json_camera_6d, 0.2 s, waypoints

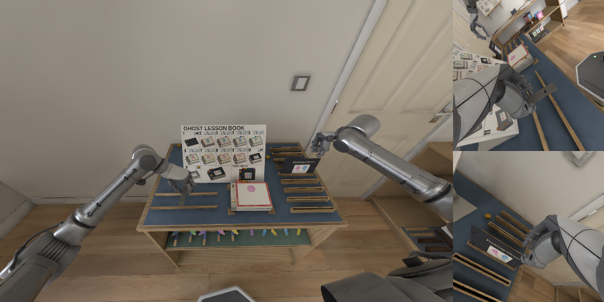R 437 6 727, 0 75 66, -2 -66 75, 18, tips 16 34 134, 25 68 135, 6 68 135, -12 69 131. L -189 178 673, 0 75 67, -100 2 -2, 17, tips 16 -33 134, 26 -66 135, 7 -67 135, -11 -47 60. Base. Head -12 41. Camera 1464, 0 -75 -66
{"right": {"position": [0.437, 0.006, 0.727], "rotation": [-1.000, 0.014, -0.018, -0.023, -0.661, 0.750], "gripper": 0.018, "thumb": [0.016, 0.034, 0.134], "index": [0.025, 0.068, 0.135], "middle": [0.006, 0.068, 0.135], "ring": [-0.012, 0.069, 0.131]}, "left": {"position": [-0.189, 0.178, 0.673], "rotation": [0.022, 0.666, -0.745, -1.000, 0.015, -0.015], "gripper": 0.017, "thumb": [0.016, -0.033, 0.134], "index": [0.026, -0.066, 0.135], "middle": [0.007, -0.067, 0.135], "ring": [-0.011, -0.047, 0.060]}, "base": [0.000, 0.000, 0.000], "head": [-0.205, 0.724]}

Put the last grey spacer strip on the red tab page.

{"right": {"position": [0.437, 0.006, 0.727], "rotation": [-1.000, 0.014, -0.019, -0.023, -0.661, 0.750], "gripper": 0.018, "thumb": [0.016, 0.033, 0.134], "index": [0.025, 0.068, 0.135], "middle": [0.006, 0.068, 0.135], "ring": [-0.012, 0.069, 0.131]}, "left": {"position": [-0.150, 0.175, 0.675], "rotation": [0.022, 0.669, -0.743, -1.000, 0.018, -0.013], "gripper": 0.002, "thumb": [0.017, -0.043, 0.132], "index": [0.025, -0.061, 0.134], "middle": [0.007, -0.062, 0.133], "ring": [-0.011, -0.047, 0.060]}, "base": [0.000, 0.000, 0.000], "head": [-0.205, 0.724]}
